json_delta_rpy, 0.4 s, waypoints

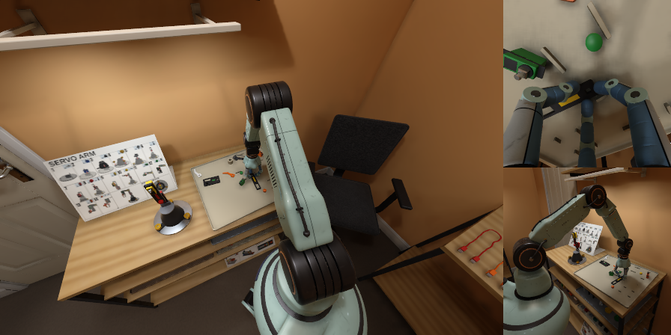R 427 -303 820, 0 0 -100, 5 -100 0, 23, tips 0 -20 146, 16 9 146, -16 10 146. Base. Head -48 48. Camera 23 152 1553, 45 -50 -74, -74 -67 0

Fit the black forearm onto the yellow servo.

{"arm": {"position": {"x": 0.6, "y": 2.4, "z": 24.0}, "grip": 0.02, "thumb": {"thumb_x": 0.0, "thumb_y": 5.0, "thumb_z": -1.9}, "index": {"index_x": -7.0, "index_y": -3.7, "index_z": -3.3}, "middle": {"middle_x": 7.0, "middle_y": -4.3, "middle_z": -3.7}}}
